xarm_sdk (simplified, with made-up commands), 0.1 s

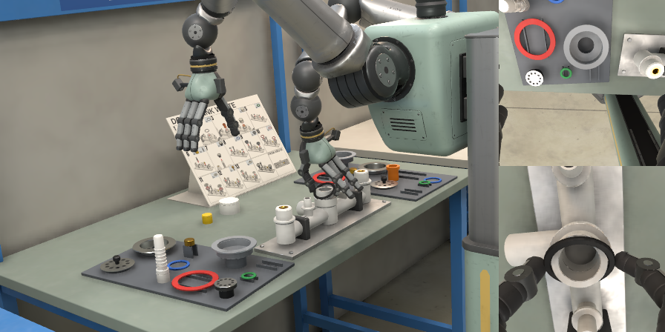R 377 -6 107, 0 -22 -97, -100 -2 0, 57, tips 0 -40 145, 23 94 136, 0 35 147, -23 98 133. L 423 330 315, 0 0 -100, 0 -100 0, 126, tips 0 76 145, 23 -74 147, 0 -74 147, -23 -74 147. Base. Camera -712 1384 641, 67 -69 -25, -73 -68 -9
right.set_servo_cartesian([376.7, -5.6, 107.1, 179.9, -13.0, -88.8])
right.set_gripper_position(382)
right.move_thumb(0.0, -39.5, 145.1)
right.move_index(23.0, 94.4, 136.1)
right.move_middle(0.0, 34.8, 146.7)
right.move_ring(-23.0, 98.1, 133.0)
left.set_servo_cartesian([422.7, 329.7, 315.2, 179.9, 0.1, 0.0])
left.set_gripper_position(850)
left.move_thumb(0.0, 75.7, 144.9)
left.move_index(23.0, -74.1, 146.5)
left.move_middle(0.0, -74.1, 146.5)
left.move_ring(-23.0, -74.1, 146.5)
base.move(0.0, 0.0, 0.0)

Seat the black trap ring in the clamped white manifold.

right.set_servo_cartesian([376.4, -5.6, 107.1, 179.9, -13.0, -88.8])
right.set_gripper_position(384)
right.move_thumb(0.0, -37.2, 145.0)
right.move_index(23.0, 100.6, 131.2)
right.move_middle(0.0, 36.4, 146.7)
right.move_ring(-23.0, 102.5, 129.1)
left.set_servo_cartesian([422.5, 329.7, 315.3, 180.0, 0.0, 0.0])
